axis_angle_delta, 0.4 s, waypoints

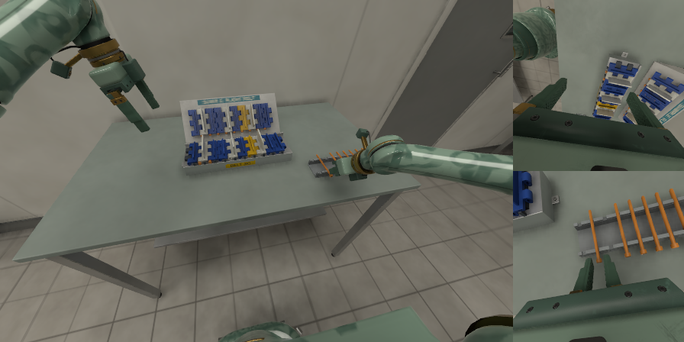R 514 -374 913, 58 0 -82, 1 -100 0, 19. L 617 175 1128, 0 -21 -98, 100 0 0, 110. Base. Head -11 46. Camera 158 -16 1342, 68 -14 -72, -20 -98 0

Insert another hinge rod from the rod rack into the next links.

right position: 0.2 0.3 -3.6; rotation: 0.54 0.62 -0.57 0.8
left position: 0.0 0.0 0.0
base: 0.0 0.0 0.0
head: 0.1 0.0
